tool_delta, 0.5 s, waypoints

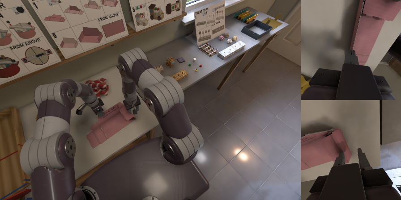R -112 805 432, 0 100 0, 88 0 48, 42. L -311 778 385, 9 99 -11, 62 -14 -77, 1. Base. Camera 867, 0 84 54, 100 0 0

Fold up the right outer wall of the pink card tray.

R497489508500500500499 L500501506500500500499 B500500500
